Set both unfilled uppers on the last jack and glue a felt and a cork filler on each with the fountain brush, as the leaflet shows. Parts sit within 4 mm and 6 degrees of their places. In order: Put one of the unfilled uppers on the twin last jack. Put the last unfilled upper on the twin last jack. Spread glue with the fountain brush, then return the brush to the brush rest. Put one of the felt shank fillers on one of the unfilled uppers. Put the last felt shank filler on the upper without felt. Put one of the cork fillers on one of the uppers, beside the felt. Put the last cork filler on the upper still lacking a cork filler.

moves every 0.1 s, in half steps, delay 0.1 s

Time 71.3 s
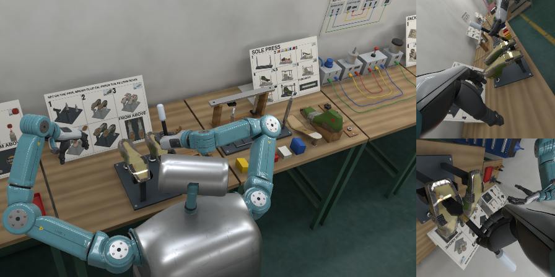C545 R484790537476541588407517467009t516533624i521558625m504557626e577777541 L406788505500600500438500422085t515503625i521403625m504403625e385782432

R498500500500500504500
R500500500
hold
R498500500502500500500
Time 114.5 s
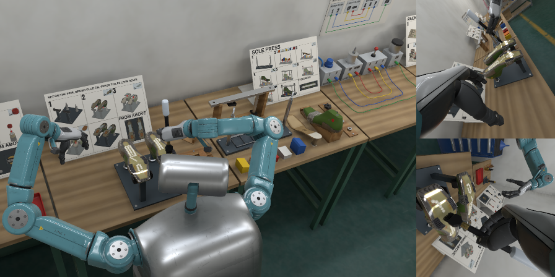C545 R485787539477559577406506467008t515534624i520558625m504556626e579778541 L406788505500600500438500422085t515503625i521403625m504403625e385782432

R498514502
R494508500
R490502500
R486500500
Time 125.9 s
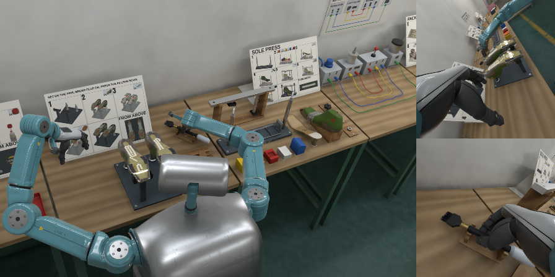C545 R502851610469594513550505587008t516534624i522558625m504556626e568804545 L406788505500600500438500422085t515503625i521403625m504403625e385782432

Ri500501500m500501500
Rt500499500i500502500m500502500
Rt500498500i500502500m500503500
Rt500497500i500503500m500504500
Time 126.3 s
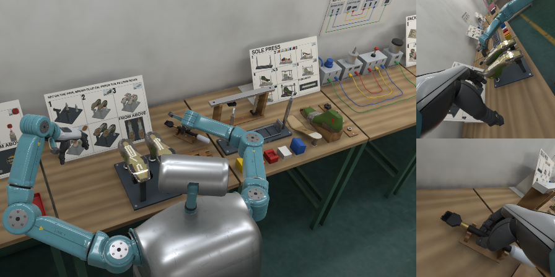C545 R502852610469594513550505587012t516532625i522559625m504558626e568804545 L406788505500600500438500422085t515503625i521403625m504403625e385782432

Rt500492500i500508500m500511500
Rt500488500i500513500m500515500
Rt500485500i500516500m500516499
Ri499513500m500512499
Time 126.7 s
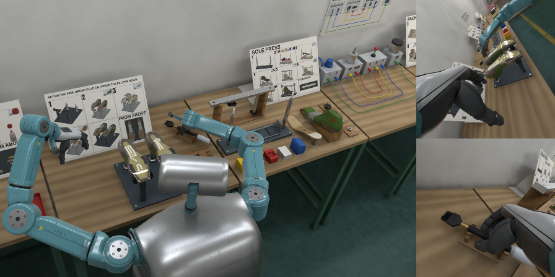C545 R502852610469594513550505587033t515522625i522570626m504571626e568804545 L406788505500600500438500422085t515503625i521403625m504403625e385782432

hold
hold
Ri500501500
hold
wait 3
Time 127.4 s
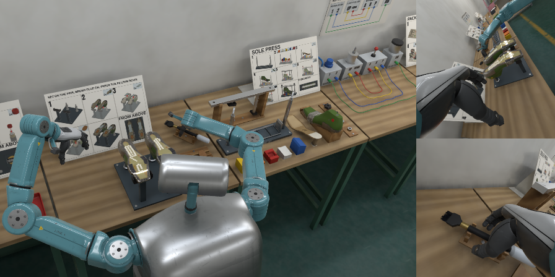C545 R502852610469594513550505587052t515513625i521580625m504580625e568804545 L406788505500600500438500422085t515503625i521403625m504403625e385782432

hold
R500498500
R500492500
R500486500
R500480500
R500474500
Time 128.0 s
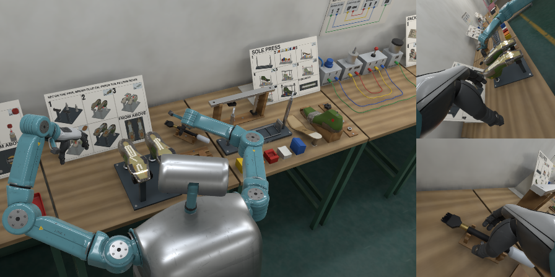C545 R502850610469594513550505587052t515513625i521580625m504580625e568804545 L406788505500600500438500422085t515503625i521403625m504403625e385782432

R500470500
R500476500
R500488500
hold
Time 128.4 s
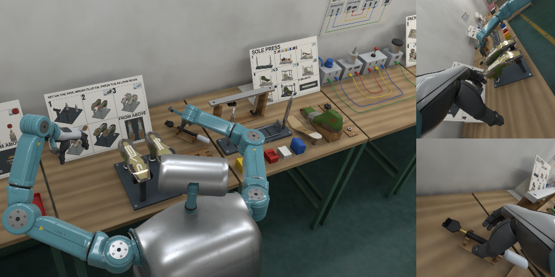C545 R502845610469594513550505587052t515513625i521580625m504580625e568802545 L406788505500600500438500422085t515503625i521403625m504403625e385782432

hold
R502492496
R504482490
R506476484500498500500
R506476480500494498500
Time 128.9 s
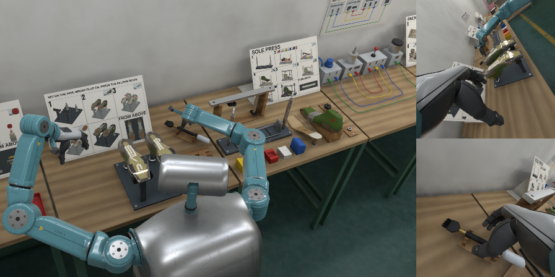C545 R503843609470594513550504587052t515513625i521580625m504580625e569801545 L406788505500600500438500422085t515503625i521403625m504403625e385782432

R506478476500484492500
R506482476498476488500
R506488478498472486500
R506492480500468486500
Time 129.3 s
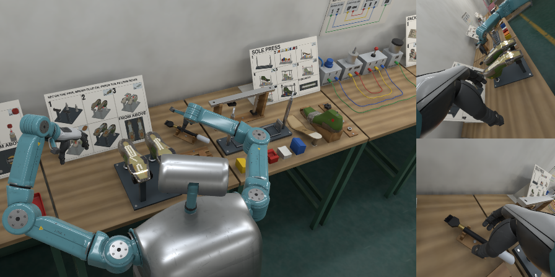C545 R504838604473596509540503591052t515513625i521580625m504580625e573798544 L406788505500600500438500422085t515503625i521403625m504403625e385782432

R504494482500466486500e520486498
R504496484500466486500
R504498482500468486500
R504500482500468488500
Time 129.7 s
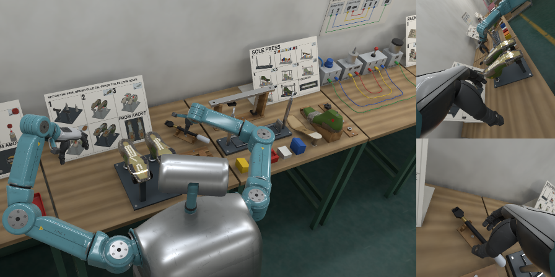C545 R505837600482598504517499599052t515513625i521580625m504580625e577796544 L406788505500600500438500422085t515503625i521403625m504403625e385782432

R504500478500466488500
R506498476500464488500
R508498476502466490500
R508500476502466492500
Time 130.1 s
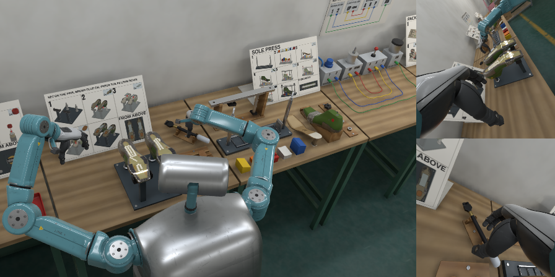C545 R506837595491600500491499600052t515513625i521580625m504580625e581796543 L406788505500600500438500422085t515503625i521403625m504403625e385782432

R509502474500464492500
R509502472500464492500
R509502470500466494500e530494489
R511500470500464496500
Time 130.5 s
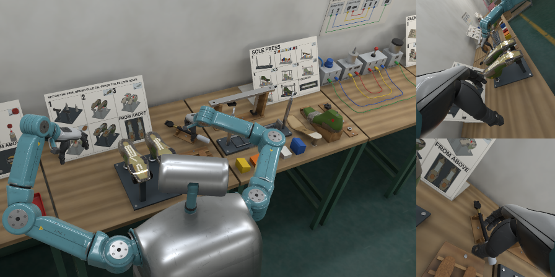C545 R508837589497600500466499594052t515513625i521580625m504580625e587796541 L406788505500600500438500422085t515503625i521403625m504403625e385782432

R511498468500464498500
R511500468500464498500
R511502468500464498500
R513502468500464498500
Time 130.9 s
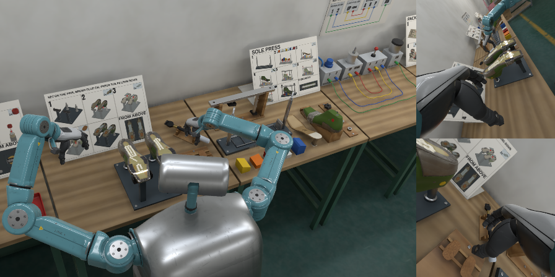C545 R511837582500600500442500581052t515513625i521580625m504580625e594796539 L406788505500600500438500422085t515503625i521403625m504403625e385782432

R513502470498464500500
R513500470498464500500
R513502470498464500500
R513502470500464500500
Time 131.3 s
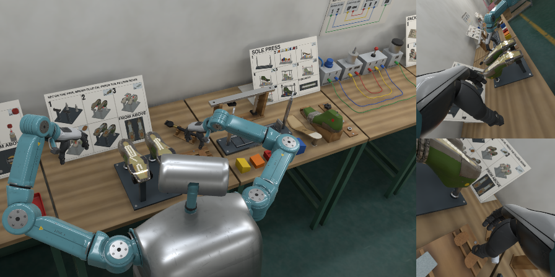C545 R514837575500600500422500562052t515513625i521580625m504580625e601797536 L406788505500600500438500422085t515503625i521403625m504403625e385782432

R511502470500464500500
R509502470498464500500
R511502472498464500500
R511502472500464500500
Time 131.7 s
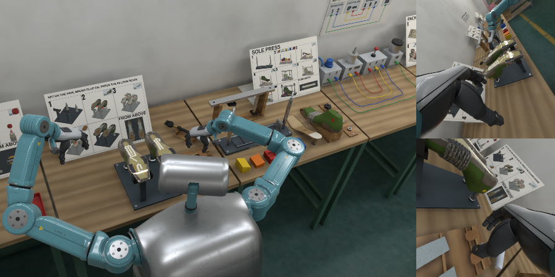C545 R516837569500600500408500539052t515513625i521580625m504580625e605798533 L406788505500600500438500422085t515503625i521403625m504403625e385782432

R511502472500464500500
R513502472498464500500
R513502472498464500500e506498496
R511504472500464500500
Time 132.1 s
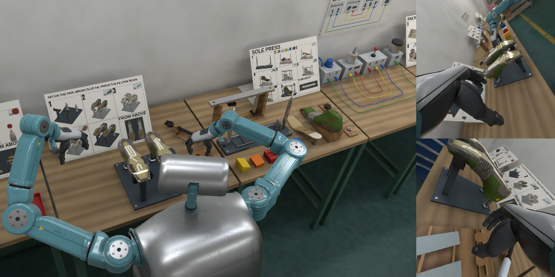C545 R519838562500600500401500513052t515513625i521580625m504580625e607799532 L406788505500600500438500422085t515503625i521403625m504403625e385782432

R511504474500464500500
R511504474500464500500
R511504474500464500500
R511506474498464498500
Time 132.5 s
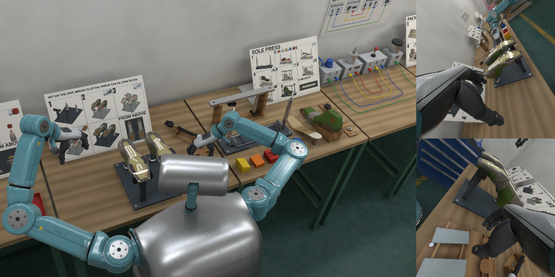C545 R521839557500600501401500486052t515513625i521580625m504580625e608799531 L406788505500600500438500422085t515503625i521403625m504403625e385782432

R511508474498464498500
R511510474500464500500
R510514476500466500500
R508520480500472500500
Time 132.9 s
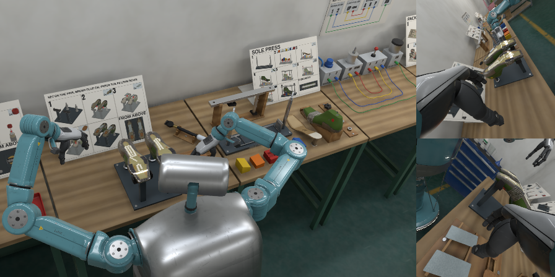C545 R524840551500600500409500460052t515513625i521580625m504580625e607801531 L406788505500600500438500422085t515503625i521403625m504403625e385782432

R506522486500476500500
R506522488500480498500e496500504
R506518490498484498500
R504510494498488500500
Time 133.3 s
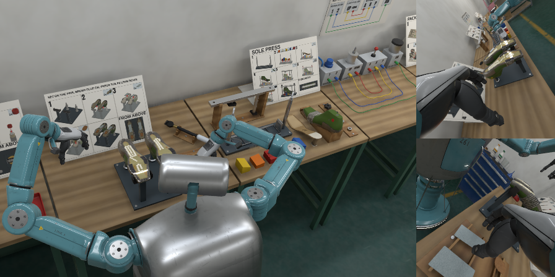C545 R525845547500600500418500443052t515513625i521580625m504580625e606802532 L406788505500600500438500422085t515503625i521403625m504403625e385782432

R502506498
hold
hold
hold
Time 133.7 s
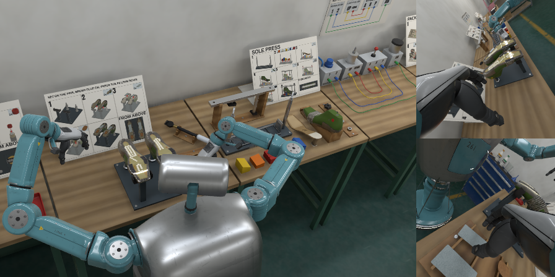C545 R526846546500600500421500439052t515513625i521580625m504580625e606802533 L406788505500600500438500422085t515503625i521403625m504403625e385782432

R500510500
R500520498
R500524500
R500522502
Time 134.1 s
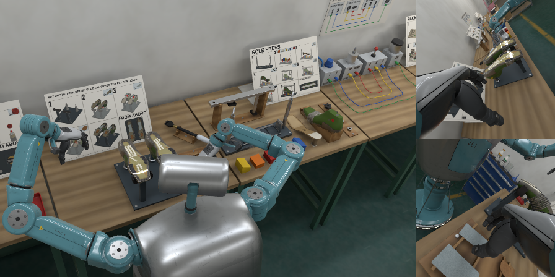C545 R526849546500600500421500439052t515513625i521580625m504580625e606803533 L406788505500600500438500422085t515503625i521403625m504403625e385782432

R500520500502498500500
R498518500
R498516500500500500500
R500514500
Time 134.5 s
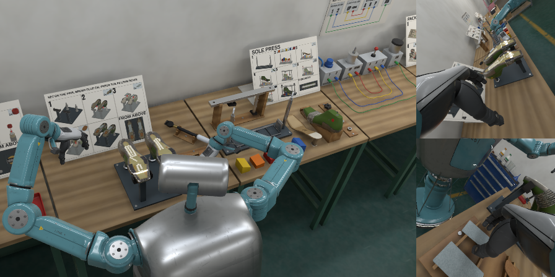C545 R526853546500600500422500438052t515513625i521580625m504580625e605805533 L406788505500600500438500422085t515503625i521403625m504403625e385782432

R500510500
R500508500
hold
hold
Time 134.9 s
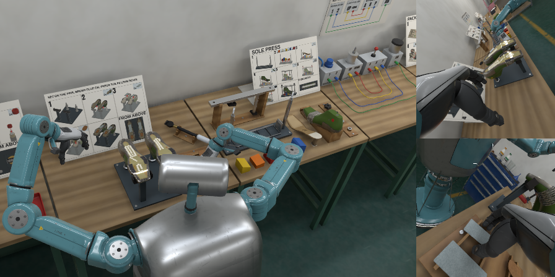C545 R526855546500600500421500438052t515513625i521580625m504580625e605805533 L406788505500600500438500422085t515503625i521403625m504403625e385782432

hold
Rt500506500i500495500m500495500
hold
Ri500495500m500495500
Rt500504500i500495500m500495500
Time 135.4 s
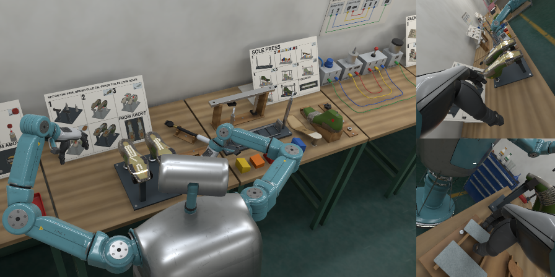C545 R526855546500600500421500438043t515518625i521576625m504576625e605806533 L406788505500600500438500422085t515503625i521403625m504403625e385782432

Rt500504500i500495500m500495500
Rt500504500i500495500m500495500
Rt500505500i500495500m500495500
Rt499500500i500497500m500495500
